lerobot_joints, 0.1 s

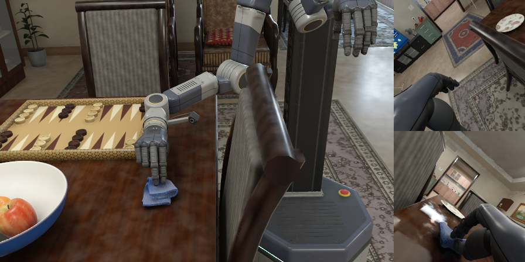R joints 57 22 -9 62 83 -51 -89, 551 -487 779, 65 4 -76, 75 4 65, 0, tips 9 37 124, 24 50 126, 7 56 127, -10 43 56, -22 42 51. L joints -84 72 48 100 -73 -96 -2, 424 -61 1057, 0 0 -100, -100 0 0, 96, tips 15 12 123, 21 -106 124, 4 -106 125, -13 -107 122, -28 -104 102. Torso joints 536. Camera 1323 -343 1316, -88 -6 -47, -4 100 -5
{"right_j1.pos": 56.6, "right_j2.pos": 21.9, "right_j3.pos": -9.3, "right_j4.pos": 62.1, "right_j5.pos": 83.1, "right_j6.pos": -51.2, "right_j7.pos": -88.5, "right_grip.pos": 0, "right_thumb_x.pos": 8.8, "right_thumb_y.pos": 37.4, "right_thumb_z.pos": 124.0, "right_index_x.pos": 23.6, "right_index_y.pos": 49.9, "right_index_z.pos": 125.5, "right_middle_x.pos": 6.7, "right_middle_y.pos": 55.7, "right_middle_z.pos": 127.2, "right_ring_x.pos": -10.0, "right_ring_y.pos": 43.1, "right_ring_z.pos": 55.7, "right_little_x.pos": -21.9, "right_little_y.pos": 42.0, "right_little_z.pos": 50.6, "left_j1.pos": -84.3, "left_j2.pos": 72.1, "left_j3.pos": 47.9, "left_j4.pos": 99.5, "left_j5.pos": -73.1, "left_j6.pos": -95.8, "left_j7.pos": -1.6, "left_grip.pos": 100, "left_thumb_x.pos": 15.1, "left_thumb_y.pos": 12.0, "left_thumb_z.pos": 123.1, "left_index_x.pos": 21.1, "left_index_y.pos": -105.7, "left_index_z.pos": 124.2, "left_middle_x.pos": 4.0, "left_middle_y.pos": -106.2, "left_middle_z.pos": 125.3, "left_ring_x.pos": -12.5, "left_ring_y.pos": -106.9, "left_ring_z.pos": 121.6, "left_little_x.pos": -28.1, "left_little_y.pos": -104.4, "left_little_z.pos": 102.2, "t1.pos": 536.5}

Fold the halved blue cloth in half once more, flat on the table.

{"right_j1.pos": 55.4, "right_j2.pos": 22.5, "right_j3.pos": -10.3, "right_j4.pos": 65.8, "right_j5.pos": 79.9, "right_j6.pos": -49.9, "right_j7.pos": -82.6, "right_grip.pos": 0, "right_thumb_x.pos": 16.9, "right_thumb_y.pos": 60.5, "right_thumb_z.pos": 114.9, "right_index_x.pos": 20.2, "right_index_y.pos": 38.3, "right_index_z.pos": 120.4, "right_middle_x.pos": 5.3, "right_middle_y.pos": 41.4, "right_middle_z.pos": 119.9, "right_ring_x.pos": -10.3, "right_ring_y.pos": 42.5, "right_ring_z.pos": 55.8, "right_little_x.pos": -21.4, "right_little_y.pos": 41.7, "right_little_z.pos": 50.8, "left_j1.pos": -84.3, "left_j2.pos": 72.1, "left_j3.pos": 47.9, "left_j4.pos": 99.6, "left_j5.pos": -73.1, "left_j6.pos": -95.8, "left_j7.pos": -1.6, "left_grip.pos": 100, "left_thumb_x.pos": 15.1, "left_thumb_y.pos": 12.0, "left_thumb_z.pos": 123.1, "left_index_x.pos": 21.1, "left_index_y.pos": -105.7, "left_index_z.pos": 124.2, "left_middle_x.pos": 4.0, "left_middle_y.pos": -106.2, "left_middle_z.pos": 125.3, "left_ring_x.pos": -12.5, "left_ring_y.pos": -106.9, "left_ring_z.pos": 121.6, "left_little_x.pos": -28.1, "left_little_y.pos": -104.4, "left_little_z.pos": 102.2, "t1.pos": 536.5}
